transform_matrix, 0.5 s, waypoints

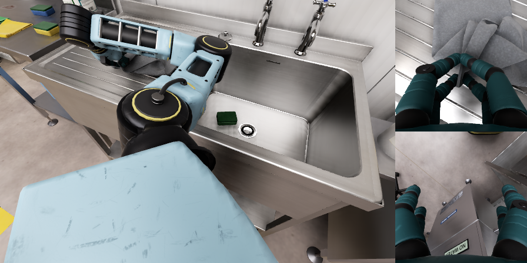R 418 -242 1033, 0 0 -100, 0 100 0, 112, tips 19 -66 131, 19 66 131, -19 66 131, -19 -66 131. L 18 694 960, 21 63 -74, 95 -31 0, 0, tips 19 4 132, 19 -6 133, -19 -8 133, -19 8 133. Camera 77 70 1300, 20 56 -80, 94 -34 0
right matrix: -1.000 0.000 -0.002 0.418 0.000 1.000 -0.001 -0.242 0.002 -0.001 -1.000 1.033; gripper: 0.112; thumb: 0.019 -0.066 0.131; index: 0.019 0.066 0.131; middle: -0.019 0.066 0.131; ring: -0.019 -0.066 0.131
left matrix: 0.229 0.950 0.211 0.018 0.709 -0.312 0.633 0.694 0.667 0.005 -0.745 0.960; gripper: 0.000; thumb: 0.019 0.004 0.132; index: 0.019 -0.006 0.133; middle: -0.019 -0.008 0.133; ring: -0.019 0.008 0.133

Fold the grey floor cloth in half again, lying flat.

right matrix: -1.000 0.000 -0.002 0.418 0.000 1.000 0.000 -0.242 0.002 0.000 -1.000 1.033
left matrix: 0.224 0.953 0.204 0.035 0.712 -0.303 0.633 0.717 0.665 0.003 -0.747 1.010; thumb: 0.019 -0.011 0.123; index: 0.019 0.019 0.119; middle: -0.019 0.018 0.119; ring: -0.019 -0.017 0.119
